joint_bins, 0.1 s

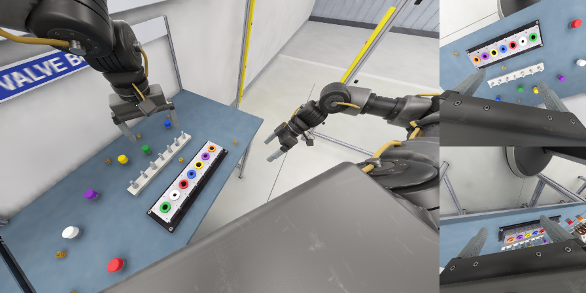R joints 33 84 -45 122 -59 14 73, 363 -384 138, 10 54 -83, -81 53 25, 110. L joints 138 -2 -124 103 -44 40 -163, 457 13 349, 0 0 -100, 0 100 0, 110. Torso joints 830. Base. Camera 117 -32 657, 54 -26 -80, -43 -90 0

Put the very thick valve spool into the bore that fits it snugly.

141 116 113 130 130 125 110 255 128 128 128 128 128 127 128 255 129 128 128 128
